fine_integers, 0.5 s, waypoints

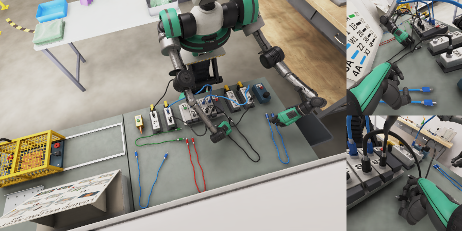R 487 -48 -1, -26 -10 -96, -39 92 1, 2, tips 18 34 106, 23 58 107, 7 43 70, -10 40 62, -21 39 56. L 552 255 73, -21 -4 -98, -18 98 0, 12, tips 17 -28 107, 17 -66 108, 6 -43 74, -10 -40 66, -21 -39 59. Base. Camera 829 -337 992, -46 3 -89, 25 96 -9
48720,-4815,-148,5639,-28107,718,187,1761,3396,10584,2320,5823,10698,652,4344,7008,-1015,4030,6216,-2052,3908,5591,55207,25549,7256,2713,-29183,303,1190,1707,-2780,10678,1749,-6615,10760,604,-4326,7408,-999,-4018,6579,-2150,-3868,5915,0,0,0

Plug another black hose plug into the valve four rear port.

48672,-4781,-224,5645,-28098,722,0,1966,4494,9972,2029,4771,10192,653,4348,6429,-1011,4073,5799,-2089,4016,5208,55191,25540,7228,2776,-29219,227,1170,1708,-2786,10677,1746,-6603,10753,655,-4311,7437,-992,-4034,6568,-2129,-3867,5916,-34,2,1
